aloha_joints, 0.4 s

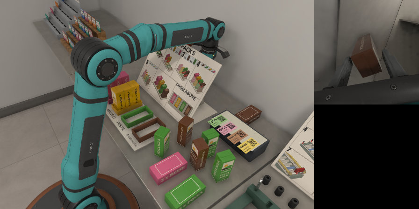R joints -8 14 86 0 81 -109, 788 107 102, 0 0 -100, -89 -45 0, 61. Base. Camera 80 -555 694, 42 64 -64, 84 -54 0
[-0.147, 0.236, 1.494, -0.003, 1.407, -1.895, 0.55, 0.000, 0.000, 0.000]

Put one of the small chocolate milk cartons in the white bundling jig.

[-0.147, 0.237, 1.498, -0.002, 1.405, -1.902, 0.55, 0.000, 0.000, 0.000]
